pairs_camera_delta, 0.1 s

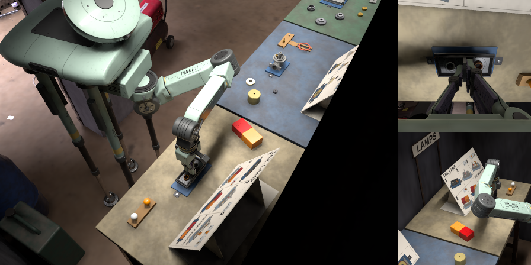R -33 135 1292, 4 60 80, -58 67 -47, 5. Base. Camera 1180, -4 -60 -80

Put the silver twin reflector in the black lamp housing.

position x=+1 y=+1 z=+2 rotation rx=-0.1 ry=+0.3 rz=+0.0 grip=-5 | base forward=+0 left=+0 turn_left=+0.0
